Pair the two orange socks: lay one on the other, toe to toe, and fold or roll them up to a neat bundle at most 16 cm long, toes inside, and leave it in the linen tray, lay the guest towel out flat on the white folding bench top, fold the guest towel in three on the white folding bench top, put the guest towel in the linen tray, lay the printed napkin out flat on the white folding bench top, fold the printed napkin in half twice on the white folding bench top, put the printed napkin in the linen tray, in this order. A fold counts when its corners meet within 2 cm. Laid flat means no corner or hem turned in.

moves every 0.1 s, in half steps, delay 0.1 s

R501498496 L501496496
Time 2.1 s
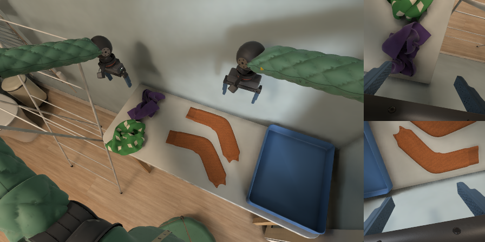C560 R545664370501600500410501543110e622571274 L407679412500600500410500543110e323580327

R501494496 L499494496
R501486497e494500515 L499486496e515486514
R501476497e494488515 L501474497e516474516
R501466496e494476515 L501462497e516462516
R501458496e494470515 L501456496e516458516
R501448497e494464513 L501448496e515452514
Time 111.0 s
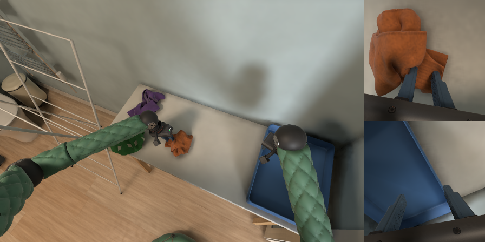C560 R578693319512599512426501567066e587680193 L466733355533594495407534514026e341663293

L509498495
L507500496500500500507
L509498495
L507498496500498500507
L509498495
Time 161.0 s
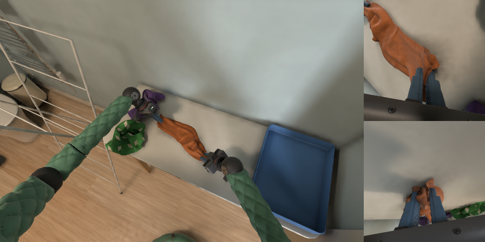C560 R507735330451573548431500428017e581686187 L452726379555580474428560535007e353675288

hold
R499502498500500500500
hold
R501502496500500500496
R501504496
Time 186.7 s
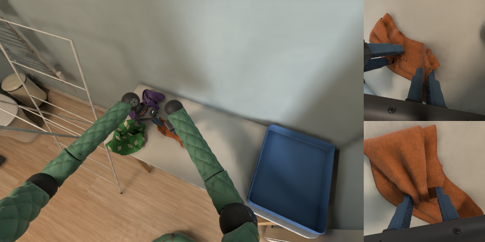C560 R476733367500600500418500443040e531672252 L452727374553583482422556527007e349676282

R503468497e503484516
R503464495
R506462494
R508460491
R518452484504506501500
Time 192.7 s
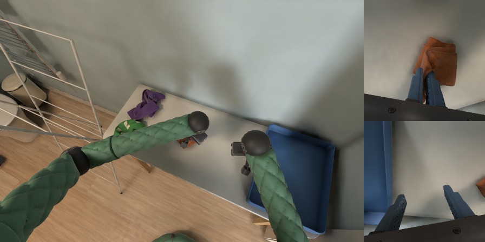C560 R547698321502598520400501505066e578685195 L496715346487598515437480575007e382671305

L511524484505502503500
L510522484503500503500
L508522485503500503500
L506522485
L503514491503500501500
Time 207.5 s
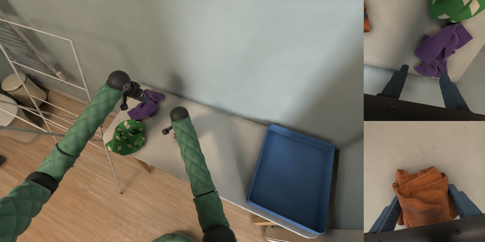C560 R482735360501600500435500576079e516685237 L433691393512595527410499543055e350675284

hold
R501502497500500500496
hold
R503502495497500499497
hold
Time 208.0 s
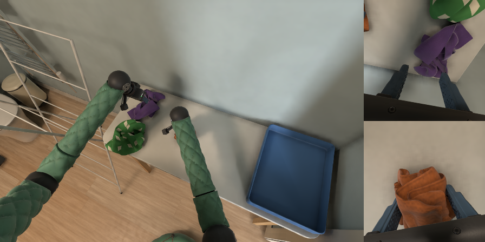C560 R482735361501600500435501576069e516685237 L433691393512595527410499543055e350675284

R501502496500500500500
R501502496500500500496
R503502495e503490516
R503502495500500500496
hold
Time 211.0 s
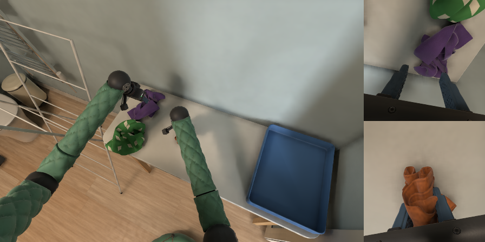C560 R482735360500600500435500576030e517685237 L433691393512596527410499543055e350675284

hold
R501502497499500498496
hold
R501502497500500500496
hold
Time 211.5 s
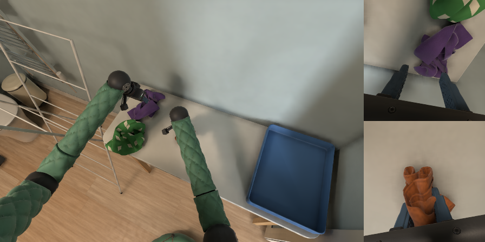C560 R482735361501600500435501576026e517684238 L433691393512595527410499543055e350675284

R501502496500500500496
hold
R501502496498500501505
hold
hold
hold
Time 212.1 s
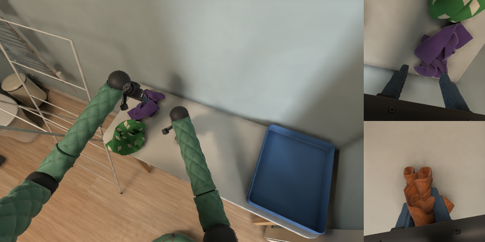C560 R482735360501600499435501576024e517684238 L433691393512595527410499543055e350675285

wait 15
R505474496
R509450495
R513440494502500499505
R515444489
R519448487
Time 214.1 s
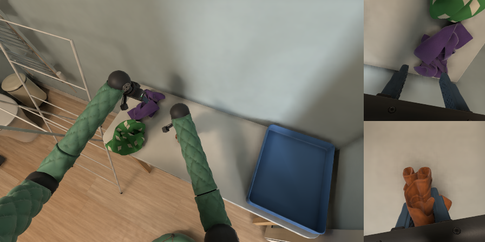C560 R484726360501600500435501576023e519685237 L433691393512596527410499543055e350675284

R524454490498502501500
R534458489499510498500
R542464488501516497500
R554468484501518497500e523500499
R561468482501520496500
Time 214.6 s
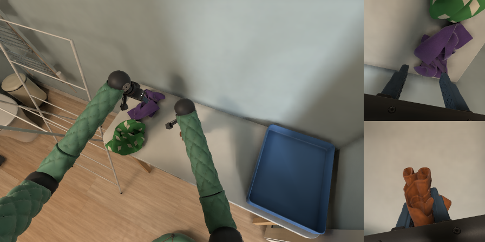C560 R493715357502600500441501581023e523686235 L433691393512596527410499543055e350675284

R573468480503520495500
R578470481503520495500
R586472480501520497500
R595474475501520496500e541498491
R596476473501520496500
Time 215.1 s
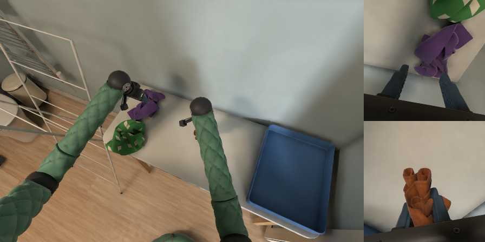C560 R513708353505600501456501590023e533687230 L433691393512595527410499543055e350675284

R600478471501520496500
R601480469501520497500
R603480468503520495500e548496484
R602480471503520495500
R597484475501520496500
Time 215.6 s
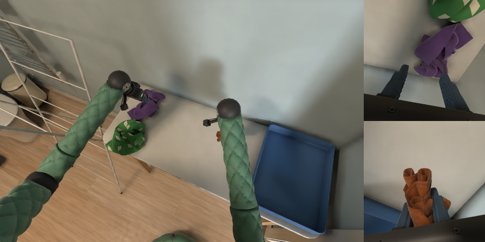C560 R540703345510600501473501596023e545688223 L433691393512596527410499543055e349675284

R598490476501522496500
R592494478503520495500
R592498480501520497500e536492494
R594500480501522497500
R599502480499524498500
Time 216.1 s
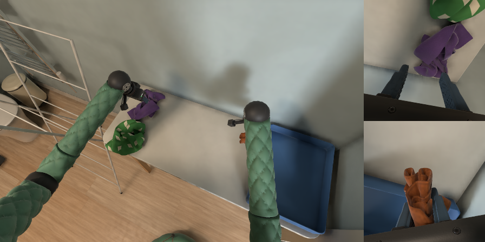C560 R566702340512599500491501600023e554688219 L433691393512596527410499543055e349675284

R606502476499524498500
R612504476499522498500e542484499
R613506478501522497500
R611508478502522499500
R604512476500522500500
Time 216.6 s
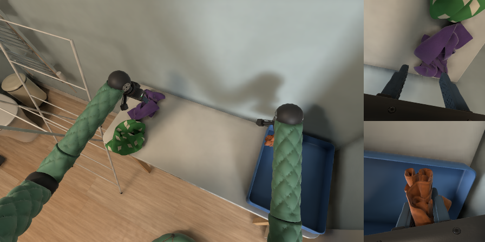C560 R594704335513599497512501599022e564685216 L433691393512595527410499543055e349675284

R598510476499522498500e535480505
R592506478501522497500
R582506481501524497500
R569510486499524498500
R555510488499522498500
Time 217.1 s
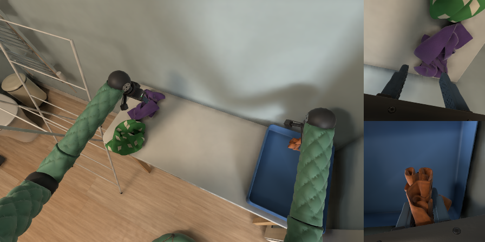C560 R619707330513599494532501595022e571681217 L433691393512595527410499543055e349675284

R542512488501520497505
R529514491501512497500
R521514493
R520520496500502500500
R518526496
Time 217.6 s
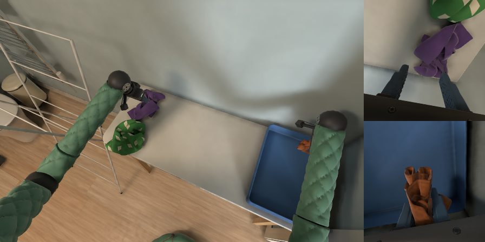C560 R628711329514599493543501590022e572681217 L433691393512595527410499543055e349675284

R518530496
R517534494
R515536493e508492506
R512540492
R508542493
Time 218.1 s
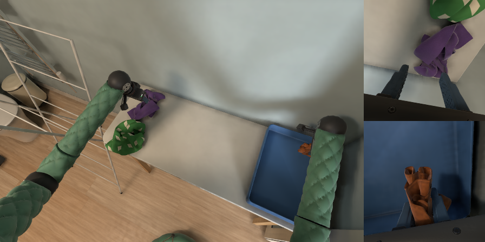C560 R632721328514599492543501590022e573680216 L433691393512596527410499543055e349675284

R503546497
R504546499
R504544499
R502528499
hold
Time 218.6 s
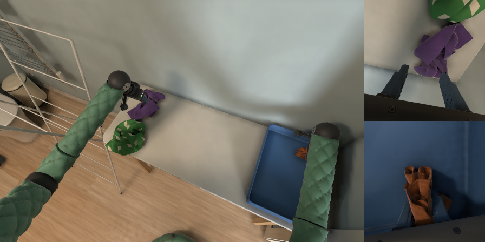C560 R633733328513599492543501590022e572681216 L433691393512596527410499543055e349675284

R501502496
hold
hold
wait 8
R501500497500500500515
R501498497500500500508
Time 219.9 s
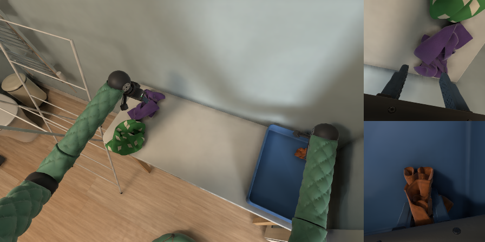C560 R633733328514599493543501590022e572681216 L433691393512595527410499543055e349675284

hold
hold
R501498497500500500506
hold
hold
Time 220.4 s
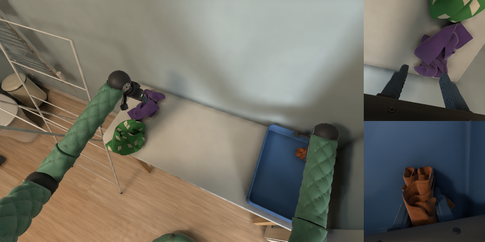C560 R634733328514599492543501590031e572681216 L433691393512596527410499543055e349675284

hold
hold
R501498496500500500508
hold
R501498497502500499507
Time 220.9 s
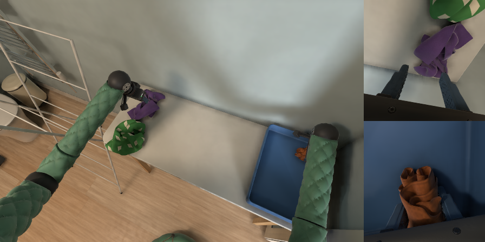C560 R634733328514599492543501590045e572681216 L433691393512596527410499543055e349675284

hold
R499498498500500500507
hold
R501498497500500500507
hold
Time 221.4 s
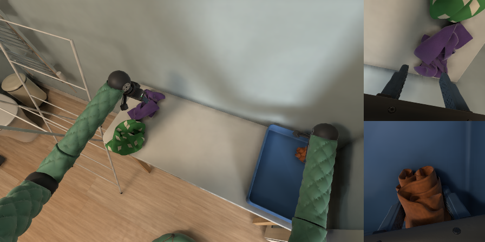C560 R634733328514599492543501590066e572681216 L433691393512596527410499543055e349675284

R501498497500500500508
hold
R499496498501500502507
hold
R501498497500500500507
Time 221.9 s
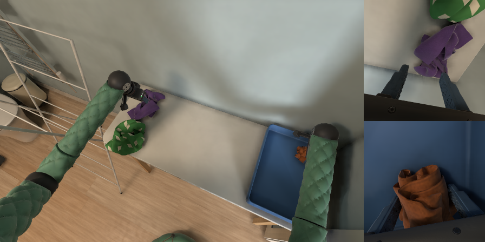C560 R634733328513599492543501590081e572681216 L433691393512596527410499543055e349675284

R501498496
hold
hold
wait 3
R499490498502500499504
R497482499502500499507
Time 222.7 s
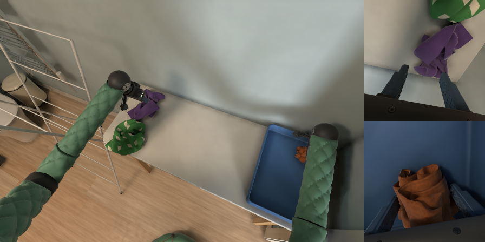C560 R634733328514599493543501590089e572681216 L433691393512596527410499543055e349675284

R497472499
R498462501
R494440500
R485420499e511488515
R477410495
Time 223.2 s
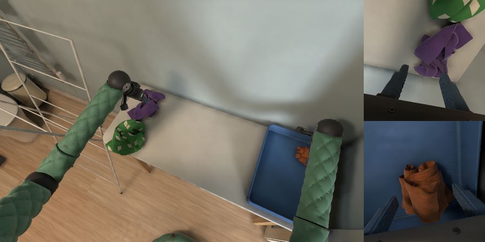C560 R632720328514599493543500590095e573681216 L433691393512596527410499543055e349675284

R470412493
R465436495499492503500
R463458497499484503500
R461470498499480503500
R461474498501482502500
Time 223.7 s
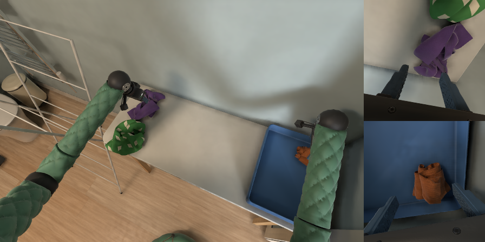C560 R622705328514599494534501594095e572681215 L433691393512596527410499543055e349675284

R458476499501482502500
R451476499501480502500
R443478500499480503500
R438482497499480503500e492502502
R436484498501480502500
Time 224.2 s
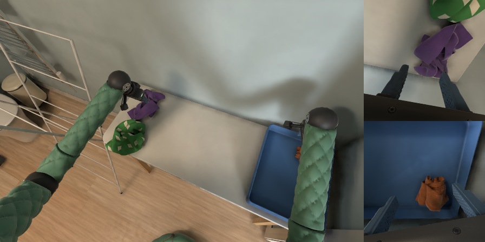C560 R608699328513599496516501599095e570684213 L433691393512595527410499543055e349675284

R434484496501480502500
R430486498501480502500
R426488499501480502500
R420488501499480503500
R415488503499480503500
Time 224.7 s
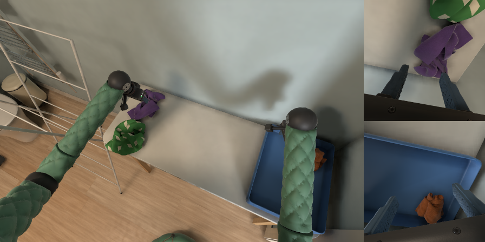C560 R589696328513599499498501600095e564687211 L433691393512596527410499543055e349675284

R408488503501480504500e492500509
R408490503501480504500e516492505
R405492500501480502500e521488508
R405496500501482502500e512490511
R438496497501488502500
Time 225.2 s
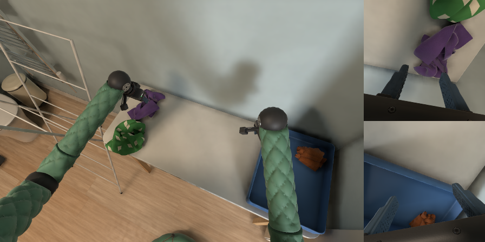C560 R563694330511599502480501598095e566686211 L433691393512596527410499543055e349675284

R478498497
hold
hold
hold
R501496497
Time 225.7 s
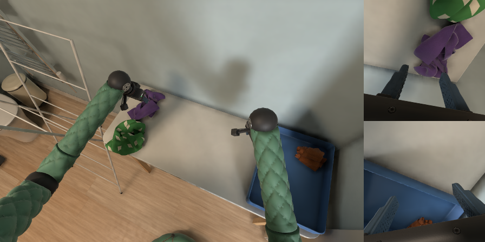C560 R561694330510599502478501597095e566687211 L433691393512596527410499543055e349675284

hold
R502496499
hold
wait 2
L481502506496488499503
L461508517491476499495
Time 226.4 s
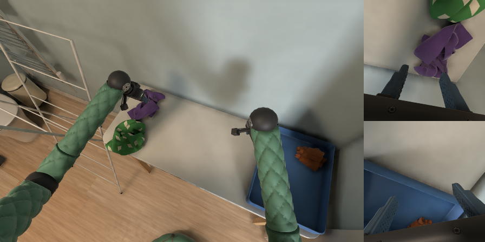C560 R561694330510599502478501597095e566686211 L433691393512596527409499542055e349675284

L454514519491470499500
L457516516492470501490
L458518514492470501500
L458518514492470501500
L460520513492468501500
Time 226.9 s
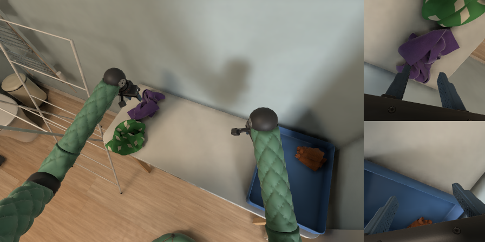C560 R561694330511599502478501597095e566686211 L421696398506598521401503516047e351676284

L464520512491468499496
L468520511491470499500
L470522510490470501500
L471524509490470501500
L477524506492470501495
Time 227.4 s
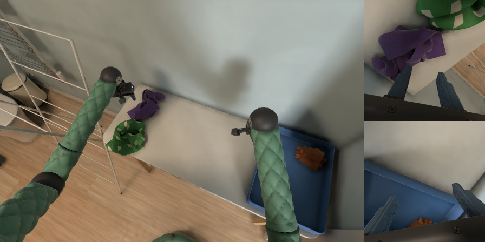C560 R561694330511599502478501597095e566686211 L412703402502599513401504487043e356678285

L480526502492470501500
L482526504492470501500
L484526503491470499500
L490528501491468499495
L494526500492470501500
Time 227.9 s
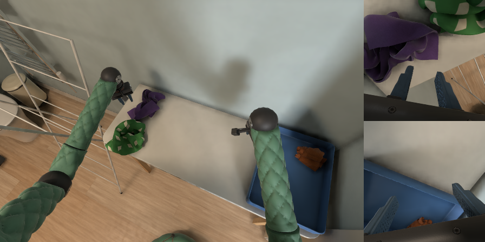C560 R561694330511599502478501597095e566686211 L407711404500600505408502460033e362680285

L496526499492472501500
L499532496494482500500
L499534496498494501500
L499536496
L499540496
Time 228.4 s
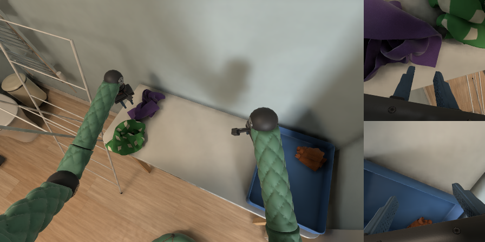C560 R561694330511599502478501597095e566686211 L406720404500600499416499445033e367682285

L501542497
L503540497
L503524497
L501506497
hold
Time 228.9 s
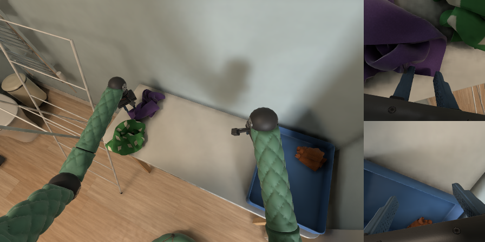C560 R561694330510599502478501597095e566686211 L406730404500600499416499446033e368683283

hold
hold
hold
L499504498
L499512498
L499516496
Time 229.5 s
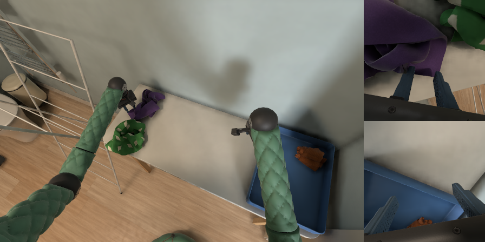C560 R561694330511599502478501597095e566686211 L406731404500600499416499446033e368683283

L501514496
L499514496
L499512496
L499506496
hold
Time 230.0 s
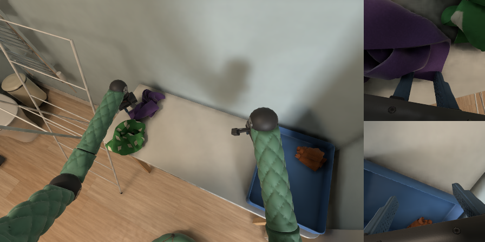C560 R561694330510599502478501597095e566686211 L405735404500600500416500446034e369684283

hold
L499504496500500500494
hold
hold
hold
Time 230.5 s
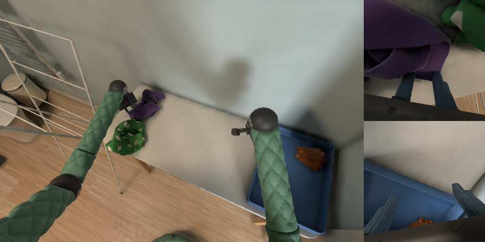C560 R561694330511599502478501597095e566686211 L405735404500600500416500446028e368684283

L499504496501500502495
hold
L499504496499500503493
hold
L499504496500500500494
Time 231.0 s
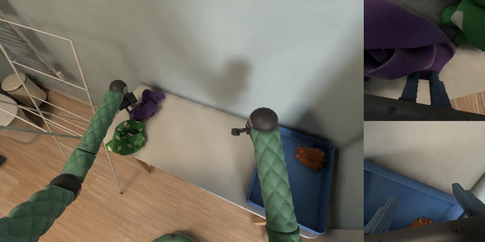C560 R561694330511599502478501597095e566686211 L405735404500600500416500446019e369684283

hold
L499504496501500502495
hold
L498504494500500500497
hold
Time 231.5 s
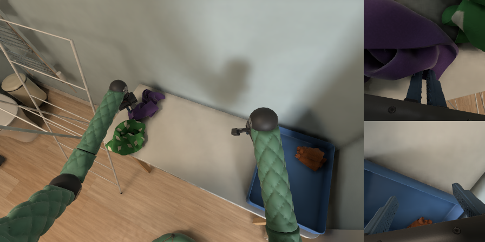C560 R561694330511599502478501597095e566686211 L405735404500600500416500446005e368684283

hold
L499504496499500503500
hold
hold
hold
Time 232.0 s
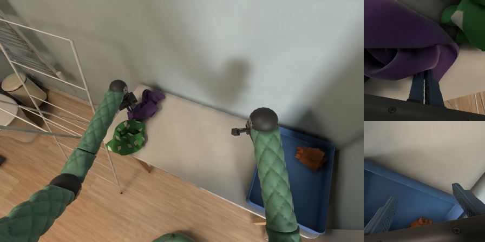C560 R561694330511599502478501597095e566686211 L405735404500600500416500446004e369684283

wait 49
L505486496e502494514
L511466496
L516454497500500500495
L518448498
L518448498
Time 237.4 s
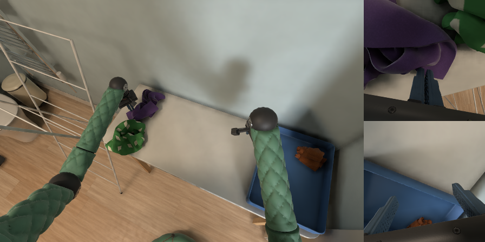C560 R561694330511599502478501597095e566687211 L408728404500600499416499446000e368683284

L517448501
L515450499
R499498498 L510452499
L506470498
hold
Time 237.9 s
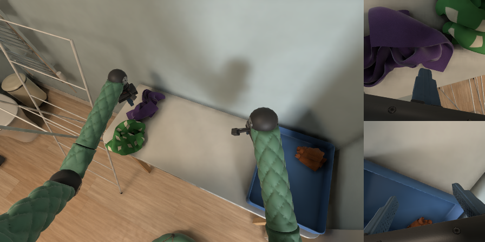C560 R561694330510599502478501597095e566687211 L411717405500600500416499445000e369682287

hold
hold
L491498492500486500514
L481500487500474500517
L476504485500470500500
L477506487503470501508
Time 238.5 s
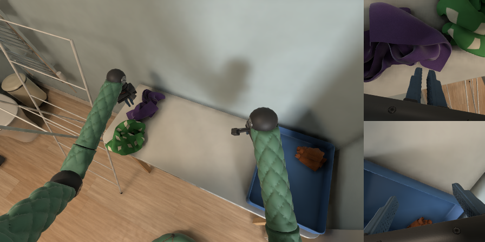C560 R561694330510599502478501597095e566687211 L409717403500600499423499436017e370683284

L481508487501468502500
L486510488500468500508
L488512489500470500500
L488514489500470500509
L491516490501468502500
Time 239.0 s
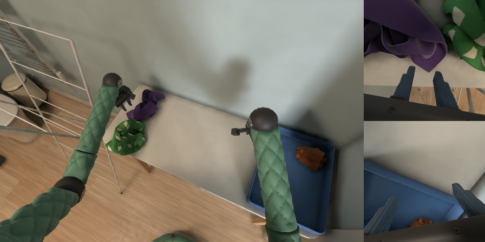C560 R561694330510599502478501597095e566687211 L404720401500600499445499417041e373687279

L493516492501468502508
L494516494500470500500
L496516495500472500500
L501522496500482500500
L503524495
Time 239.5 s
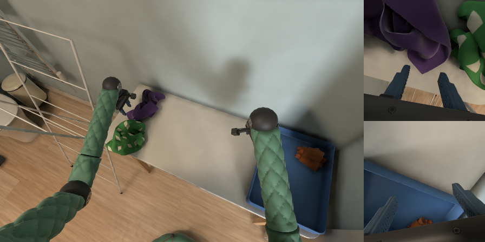C560 R561694330511599502478501597095e566687211 L402726400500600499469499405050e379690277

L504528492e503498503
L504526494
L504522494
L505518496
L506516498
